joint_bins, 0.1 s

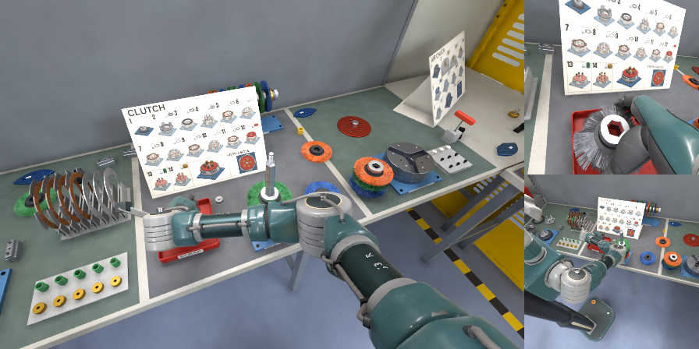R joints 59 -2 -96 81 17 -78 122, 518 224 64, 13 34 -93, 94 -35 1, 96, tips 15 -20 119, 22 115 120, 4 113 122, -12 109 120, -28 102 103. Torso joints 821. Base. Head -3 49. Camera 132 -5 690, 66 -4 -75, -6 -100 0

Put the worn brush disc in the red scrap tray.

127 129 127 129 127 129 129 255 128 128 128 128 128 128 128 128 128 128 128 128 128 128 128 128 128 128 128 128 128
